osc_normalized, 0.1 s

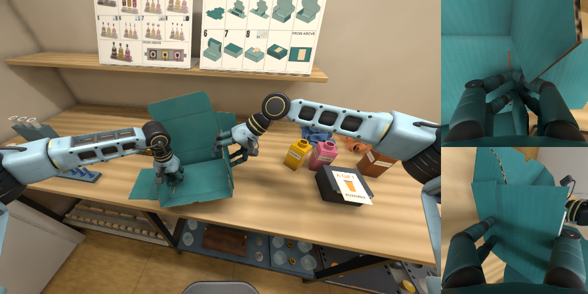R 473 -14 142, -3 61 -79, -3 79 61, 58, tips 18 -37 131, 19 37 131, -19 37 131, -19 -38 131. L 464 183 14, 1 1 -100, -3 100 1, 0, tips 19 2 127, 19 -8 126, -19 -3 127, -19 9 128. Base. Head 0 43. Camera 132 -2 498, 73 0 -68, 0 -100 0

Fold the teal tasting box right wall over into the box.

[-0.001, 0.051, -0.038, 0.000, 0.000, 0.000, 0.00, 0.000, 0.000, 0.000, 0.000, 0.000, 0.000, 0.000, 0.000, 0.000, 0.000, 0.000, 0.000, -0.001, -0.003, 0.001, 0.000, 0.000, 0.000, 1.00, 0.000, 0.007, 0.013, 0.000, -0.013, 0.012, 0.000, -0.020, 0.019, 0.000, 0.025, 0.019, 0.000, 0.000, 0.000, 0.000, 0.000]
